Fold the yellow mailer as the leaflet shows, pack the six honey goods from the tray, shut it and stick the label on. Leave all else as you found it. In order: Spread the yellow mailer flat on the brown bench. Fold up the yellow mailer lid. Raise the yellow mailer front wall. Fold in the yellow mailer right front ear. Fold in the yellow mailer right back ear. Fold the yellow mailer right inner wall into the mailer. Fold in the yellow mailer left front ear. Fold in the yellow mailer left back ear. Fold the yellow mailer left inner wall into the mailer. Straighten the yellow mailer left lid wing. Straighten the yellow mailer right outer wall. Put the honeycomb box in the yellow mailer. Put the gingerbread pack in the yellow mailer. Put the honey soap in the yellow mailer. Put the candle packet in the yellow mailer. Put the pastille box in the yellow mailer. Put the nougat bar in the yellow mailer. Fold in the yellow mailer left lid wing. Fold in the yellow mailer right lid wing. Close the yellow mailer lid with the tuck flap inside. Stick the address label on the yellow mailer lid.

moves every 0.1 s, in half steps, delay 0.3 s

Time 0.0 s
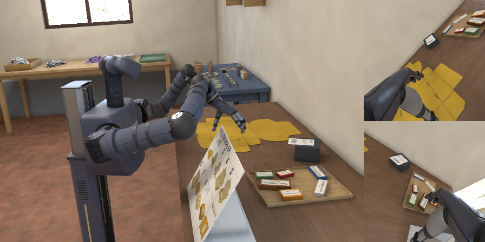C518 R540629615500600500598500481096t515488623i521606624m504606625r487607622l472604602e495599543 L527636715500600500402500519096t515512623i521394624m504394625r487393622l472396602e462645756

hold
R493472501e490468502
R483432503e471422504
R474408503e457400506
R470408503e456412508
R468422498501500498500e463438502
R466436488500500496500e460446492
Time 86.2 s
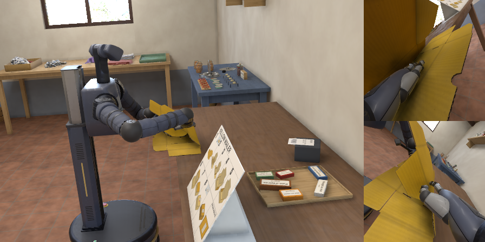C518 R494673710500598518500482598047t554588574i534646592m504655601r483646596l460623585e440629624 L472697762527594480425533558030t555396574i527357597m504346601r482355598l460377585e416679860

R548482512513488500500t505501500i497494508
R550484511513488500500t504503499i505498503e540506533
R550488511511490501500i508500500m501501499e541502535 Lr500502502
R551490509508492502500t504502498i507504495e540502537 Lr500500501
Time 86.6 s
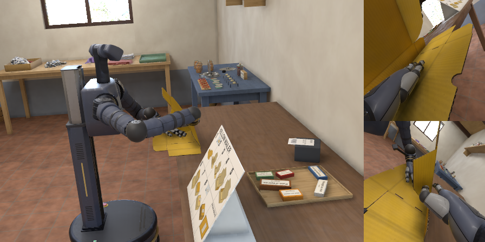C518 R502669712497596528492472596047t553588574i518645595m504655601r483646596l460623585e448631629 L472697762527594480426533558029t555396574i527357597m504346602r482355597l460377585e416679860

R550494507505494503500t506501498i504505494 Lm501513512
R550496507502496501500t507500498i502505494 Lr501502502
R550496507503498499500t508499498i501503496 Lm501513513r501502502
R551500505504500500500t508499498i500501499
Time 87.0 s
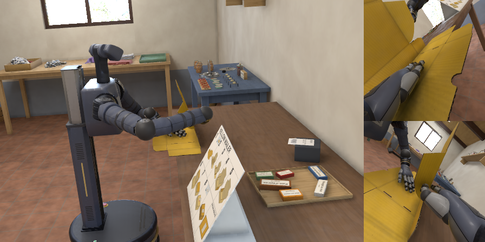C518 R513666714494593535485464592043t558591572i526642599m504655600r483646596l460623585e456632637 L472697762527594480425533558030t555396574i527357597m504346601r482355597l460377585e416680860

R549506504504504500500t507500498i500499501
R549510504504508500500t504500499i500498502
R534508503t500502499
Rt494502501i500499501
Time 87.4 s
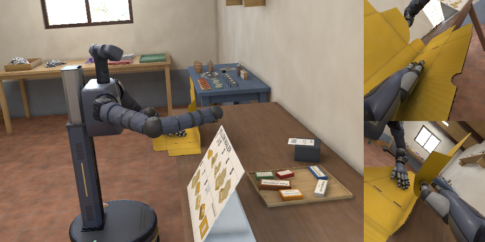C518 R525666716493592539485461591045t568591569i527645595m504656600r483646596l460623585e463633646 L472697762527594480425533558030t555396574i527357597m505346602r482355597l460377585e416680860

Rt490502501
Lm501513512
Lr500501502
hold
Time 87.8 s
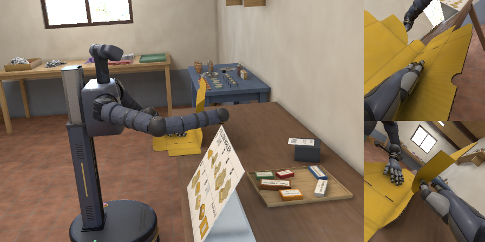C518 R529666716494591540487459590042t566592569i527644597m504656600r483646596l460623585e465634649 L472697762527594480426533558030t555396574i527357597m505346602r482355597l460377585e416680860

hold
R478496496498504499500e481494471 Lr500500501
R453492493496506500500e464488447 Li499502503r500501501
R440494491494506499500e455488441 Lr500501501
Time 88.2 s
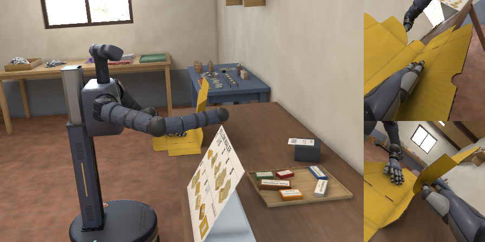C518 R529666716494591540487460591041t560593570i527643597m504656600r483646596l460623585e465634649 L472697762527594480425533558029t555396574i527357597m505347602r482355598l460377585e416680860

R439498493496506500500e456492445 Lr500502502
R441504494496506500500 Lr501500500e514498498
R445506493496506500500 Li500503503
R466504497 Li500503503m501513512
